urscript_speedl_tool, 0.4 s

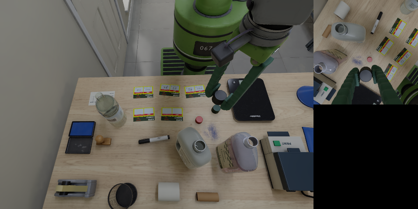R 157 402 212, 1 100 1, -66 0 75, 34. Camera 681, -6 90 43, 100 6 0

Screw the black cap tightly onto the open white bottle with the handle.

speedl(in_tool([0.218, -0.073, -0.058, -0.01, 0.00, -0.89]), a=5)
rq_move(254)
